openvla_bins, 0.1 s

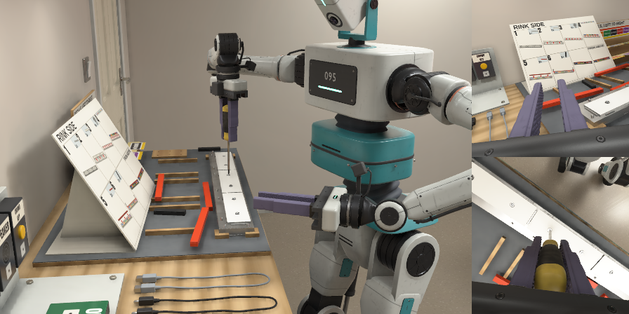R -19 -60 1540, 1 96 27, 53 23 -82, 29. L 54 90 1115, -94 -8 33, 34 -27 90, 24. Base. Camera 531, -1 -96 -28

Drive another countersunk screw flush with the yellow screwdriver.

128 129 129 128 109 123 37 128 128 128 128 128 128 48 128 128 128
